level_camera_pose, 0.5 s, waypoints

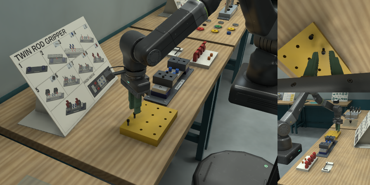R -6 545 769, 0 100 0, -52 0 86, 22. Base. Camera 616, 1 53 85, 100 -1 0
R499636442500600500448500586022 B500500500

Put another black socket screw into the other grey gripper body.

R499640442500600500446500584022
